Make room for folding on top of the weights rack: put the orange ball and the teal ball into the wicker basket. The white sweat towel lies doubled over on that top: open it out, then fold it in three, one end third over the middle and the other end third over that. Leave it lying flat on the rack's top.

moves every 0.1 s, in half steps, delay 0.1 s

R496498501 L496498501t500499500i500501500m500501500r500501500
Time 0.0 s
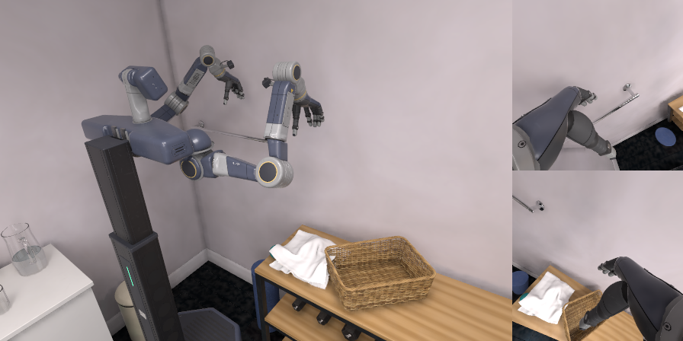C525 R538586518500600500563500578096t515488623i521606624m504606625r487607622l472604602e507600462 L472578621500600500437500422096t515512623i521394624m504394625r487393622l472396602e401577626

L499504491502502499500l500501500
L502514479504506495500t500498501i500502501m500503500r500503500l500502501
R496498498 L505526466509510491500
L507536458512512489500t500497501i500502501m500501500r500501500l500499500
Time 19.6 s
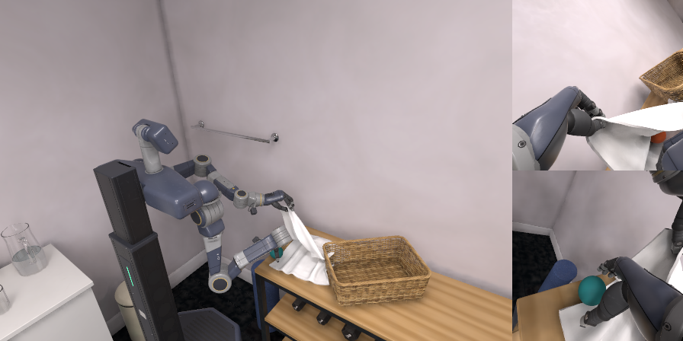C525 R507737540500599517495483598096t515491624i521602625m504603625r488603622l472602603e447727493 L528696561567574507426567492000t515462625i521450626m505449626r488453622l472451610e422655612

hold
hold
hold
Rt500506500i500494500m500495500r500495500l500496503
hold
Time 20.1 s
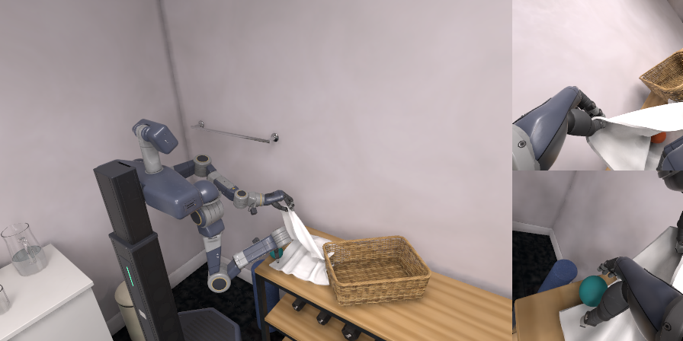C525 R507738540500599517495483598093t515493624i521600625m504601625r488602622l472601604e446727493 L528696561567574507426567492000t515462625i521450626m505449626r488453622l472451610e422655612

Rt500504500i500496500m500495500r500495500l500500501
Rt500507501i500497500r500498500l501498501
Ri500496500m500497500r500497500
Rt500505500i500495500m500495500r500495500l500496502
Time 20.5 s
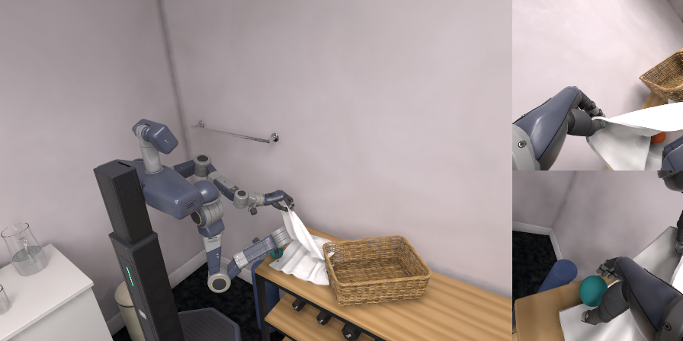C525 R507738540500599517495483598079t515501625i521594625m504596625r488597622l472597606e446727493 L528696561567574507426567492000t515462625i521450626m505449626r488453622l472451610e422655612

Ri500496500m500495500r500495500l500496502
Rt500504500i500496500m500498500r500496500l500496502
Rt500515500i500491500m500496500
Rt500499500i500501500m500498500
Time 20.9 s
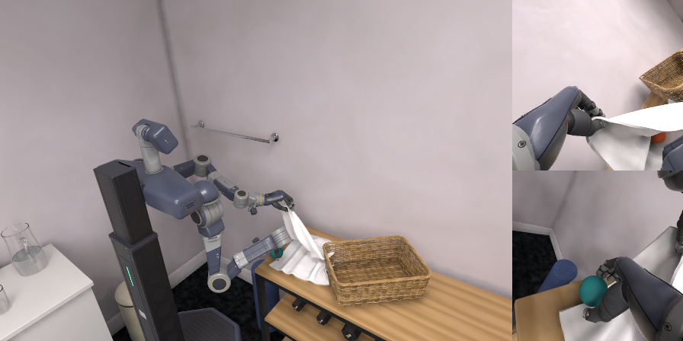C525 R507738540500599517495483598067t515508625i521587625m504591625r488591622l472593608e446727493 L528696561567574507426567492000t515462625i521450626m505449626r488453622l472451610e422655612

Rt500501500i500498500m500495500r500495500l500496501
Rt500502500i500497500m500499500r500492500l500492501
Rt500513499i500491500m500498500r500496500l500496501
Rt501521498i500489500m500497500r500496500l500497500
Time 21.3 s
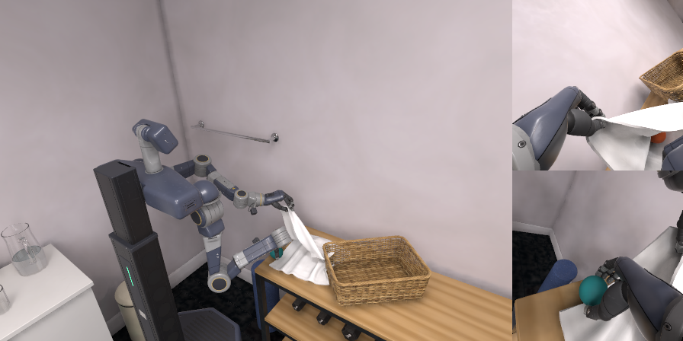C525 R507738540500599517495483598060t515512624i521585625m504588625r488585622l472587609e446727493 L528696561567574507426567492000t515462625i521450626m505449626r488453622l472451610e422655612

Rt502530494i500483498m500493499l500498500
Ri499481498
Rt503530493i499477497m500491499r500496500l500496500
Rt503528494
Rt502525495i499481498m500492499
Rt502522496i499483498m500494499
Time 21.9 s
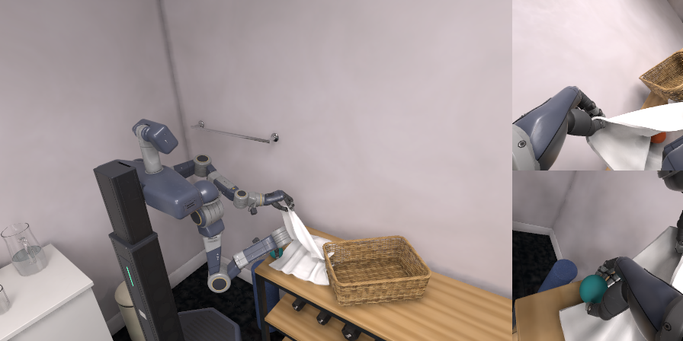C525 R507738540500599517495483598056t515514624i521586625m504586625r488580622l472581609e446727493 L528696561567574507426567492000t515462625i521450626m505449626r488453622l472451610e422655612

R498500501t502518497i499485499m500495500
Rt503526494i499479497m501493499
Rt503530493i499477497m501492499
R497490500t503532493i499476497m500491499r500498500l500498500
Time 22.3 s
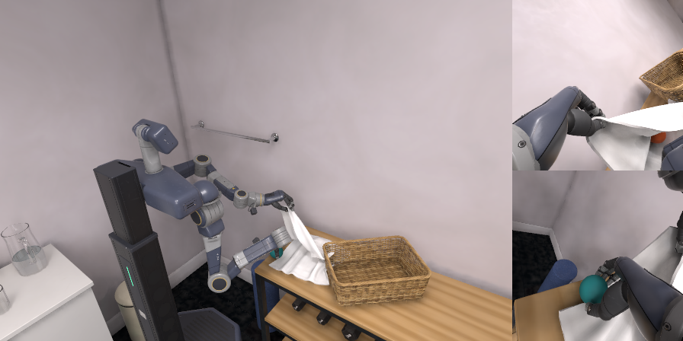C525 R507738541500599517495483598056t515514624i521585625m504585625r488579622l472581609e446727493 L528696561567574507426567492000t515462625i521450626m505449626r488453622l472451610e422655612

R496476498m500491499
R497456492l500499500
R499436486t503532492
R504428475501506502500t503531491i500476496m501490498r500498500l500498500
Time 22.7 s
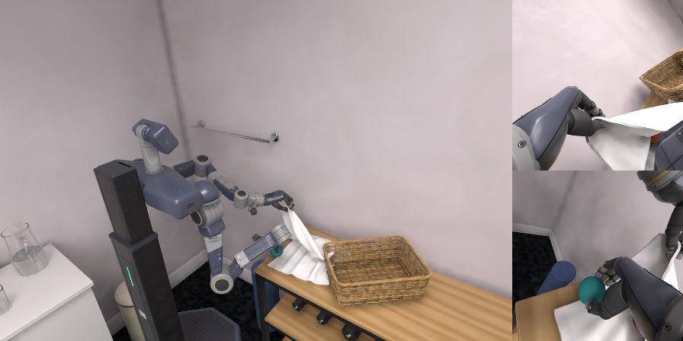C525 R507727538500599517496483598050t516518624i521583625m504583625r488578622l472579609e452726489 L528696561567574507426567492000t515462625i521450626m505449626r488453622l472451610e422655612

R511430465501516502500t502526494i500480498m501491499r500497500l500497500
R522434455500524500500t501521495i499482498m501493499
R532440445500528500500t501515497i499486498m500495499
R539448437500530500500t501510499i499489499m500496500
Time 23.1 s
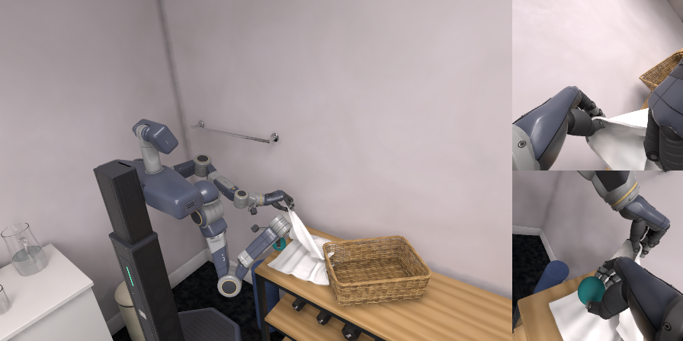C525 R512715529502599517511483598050t515517624i521582626m504582625r488575622l472577609e460723482 L528696561567574507426567492000t515462625i521450626m505449626r488453622l472451610e422655612

R542454435500528500500t500506499i499491499m500498500
R545458435500528500500t501508499i499490499
R549462435500528500500i499491499m500499500
R550468439500530500500
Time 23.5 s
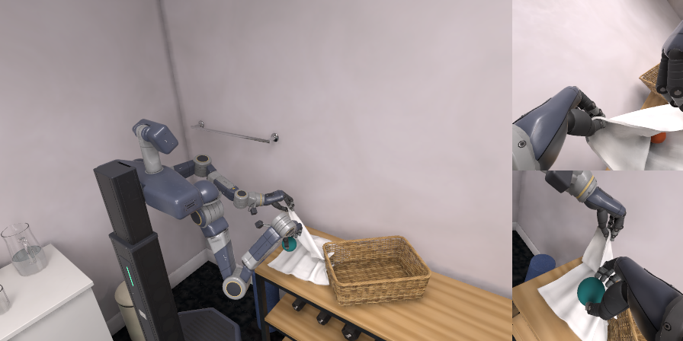C525 R523706515505598517532483593051t515515625i521581625m504582625r488575622l472577609e467718474 L528696561567574507426567492000t515462625i521450626m505449626r488453622l472451610e422655612

R547474449499530498500
R545480460497530500500e517482475
R544484465497532502500
R545484470497532502500
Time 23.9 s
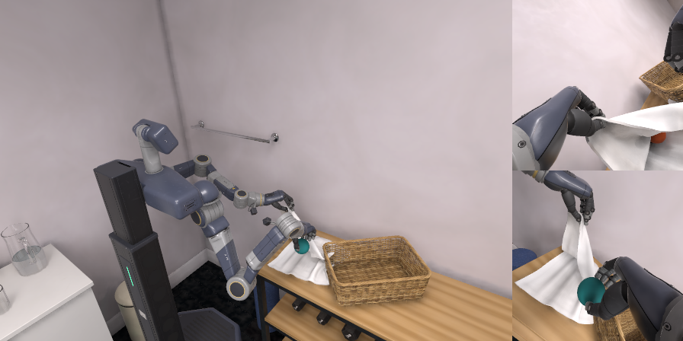C525 R535701504508599513556485581051t515515625i521581625m504582625r488575622l472577609e472714469 L528696561567574507426567492000t515462625i521450626m505449626r488453622l472451610e422655612

R546484474497530500500
R547484476497530500500
R546486479497530502500
R546488482497530502500
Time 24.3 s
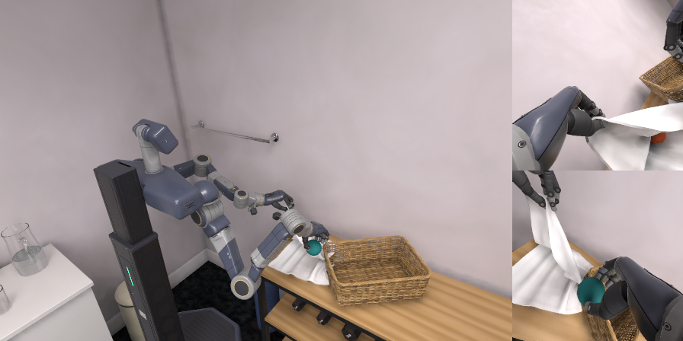C525 R545699500509599509571487569051t515515625i521581625m504582625r488575622l472577609e477711467 L528696561567574507426567492000t515462625i521450626m505449626r488453622l472451610e422655612

R548488480497532500500
R550490481497532500500
R553492481498530501500
R564498483497530502500e531476495
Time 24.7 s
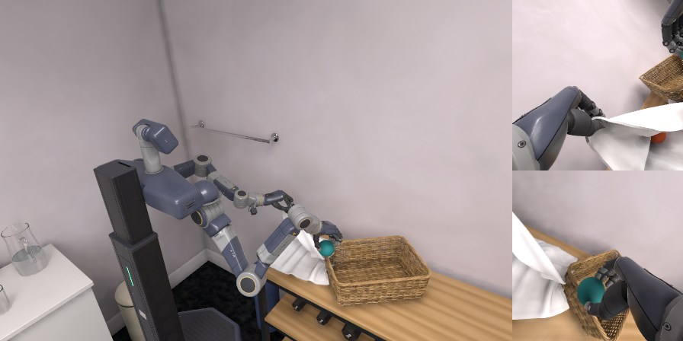C525 R559697495509599505587490548051t515515625i521581625m504581625r488575622l472577609e482707467 L528696561567574507426567492000t515462625i521450626m505449626r488453622l472451610e422655612

R579502482497530502500
R588506485498528501500
R592510490498526501500
R591514496498526501500
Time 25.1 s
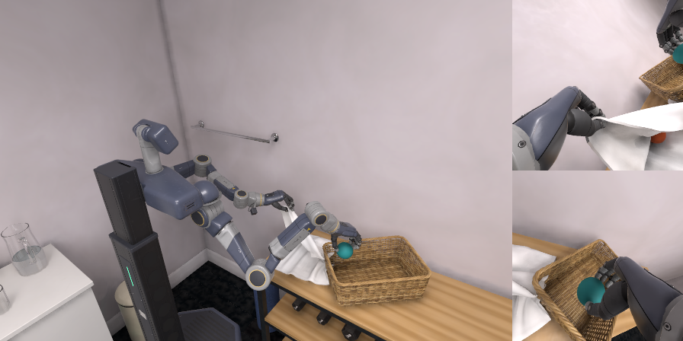C525 R579700492507600502596493528051t515515625i521581625m504581625r488575622l472577609e491700468 L528696561567574507426567492000t515462625i521450626m505449626r488453622l472451610e422655612

R590516499500526500500
R586520499500526500500
R576526499498528501500e536466523
R563540501498524501500
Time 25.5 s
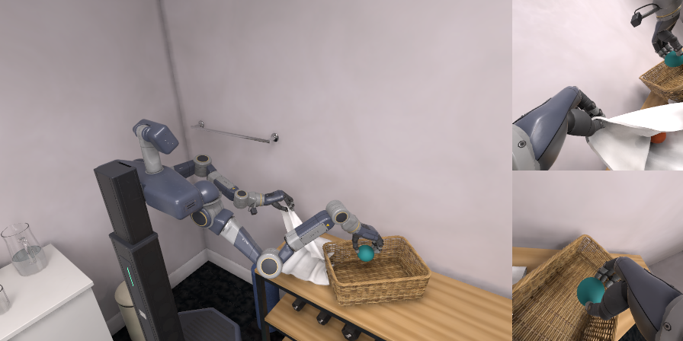C525 R595705492505600501599495511051t515515625i520580625m504581625r488575622l472577609e501692473 L528696561567574507426567492000t515462625i521450626m505449626r488453622l472451610e422655613

R552560500498516501500
R539578499
R523586501500502500500
R510576503500502500500
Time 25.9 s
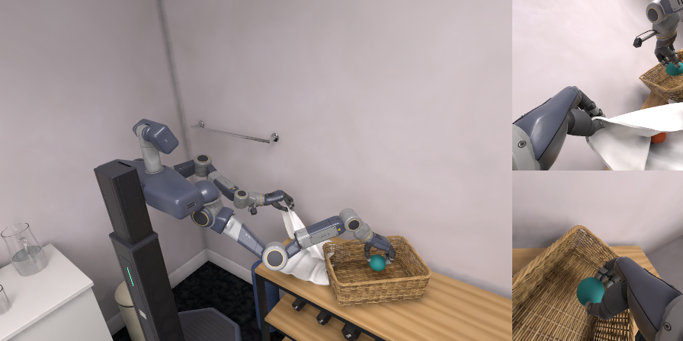C525 R605721493503600500600497504050t515515625i520580625m504581625r488575622l472577609e503692478 L528696561567574507426567492000t515462625i521450626m505449626r488453622l472451610e422655613

R501550502
R497530502
R497526500t500508499i500493499
R500526500
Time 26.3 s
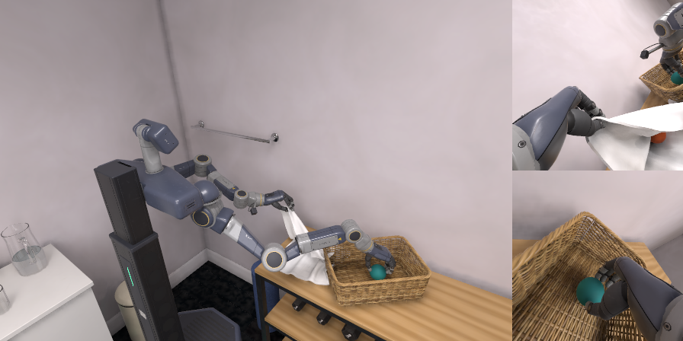C525 R605732493503600500600497503050t515516624i521580625m504581625r488575622l472577609e502695480 L528696561567574507426567492000t515462625i521450626m505449626r488453622l472451610e422655613

R500522500
R497516500
R496518498
R496518498t501510499i500494500
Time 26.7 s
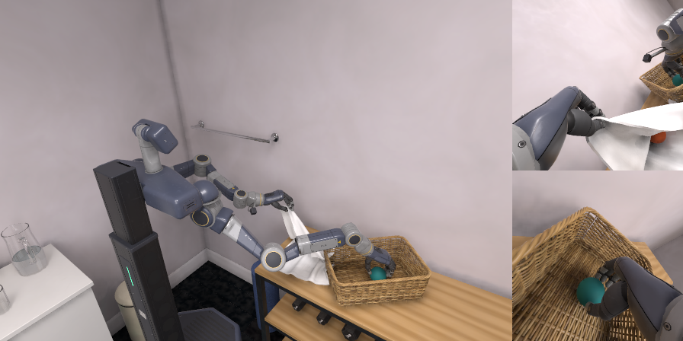C525 R606733493504600500600496503051t514514624i521580625m504581625r488575622l472577609e502695480 L528696561567574507426567492000t515462625i521450626m505449626r488453622l472451610e422655612

R497518500
hold
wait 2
L502496499
L503492498500500503500
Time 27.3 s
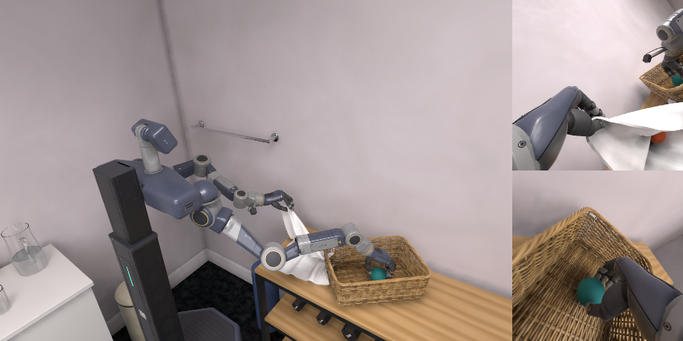C525 R606733493504600500600496503051t514514624i521580625m504581625r488575622l472577609e502695481 L528696561567574507426567492000t515462625i521450626m505449626r488453622l472451610e423655612

L506488498
L510486500500500503500
L513486501500500503500
L513484501501500504500
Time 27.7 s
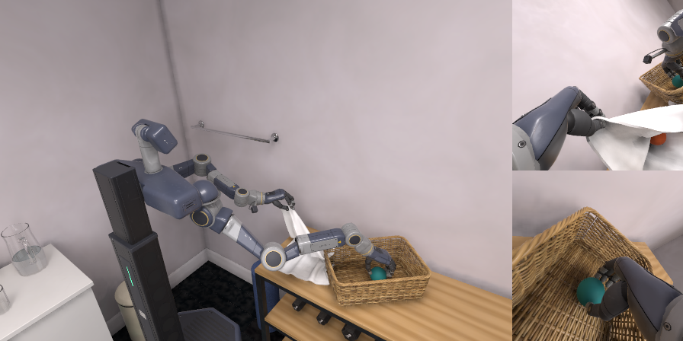C525 R606733493504600500600496503051t514514624i521580625m504581625r488575622l472577609e502695481 L530694561565575507425566492000t515462625i521450626m505449626r488453622l472451610e423652611

L513482501
L514482499500500503500
Rt502510500 L513482501500500503500
L512480503500500503500
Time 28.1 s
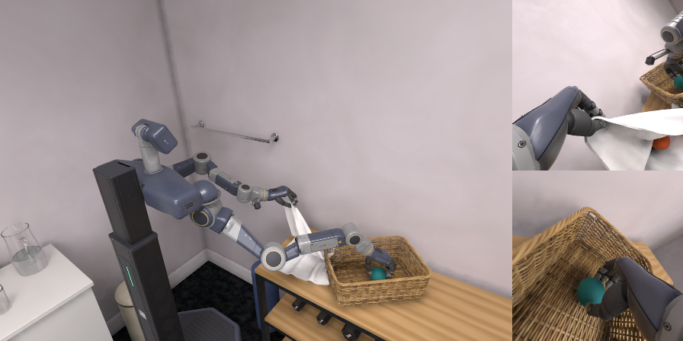C525 R606733493504600500600496503051t514514624i521580625m504581625r488575622l472577609e502695481 L533691561563577506423564492000t515462625i521450626m505449626r488453622l472451610e424649609

L512480506501500504500e501476494
Re496504495 L510480507499500506500
L507478510
R495518496 L504478509500500503500
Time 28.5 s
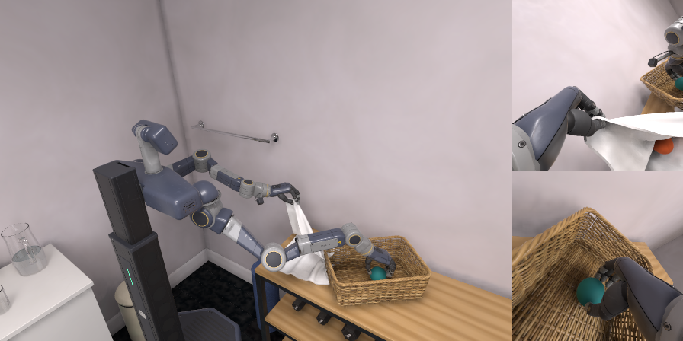C525 R606733493504600500600496503051t515514625i521579625m504581625r488575622l472577609e502694480 L535687562561579506421561492000t515462625i521450626m505449626r488453622l472451610e425645608

L505478514501500504500
L506476515
L508476514500498503500
L507476513500498503500
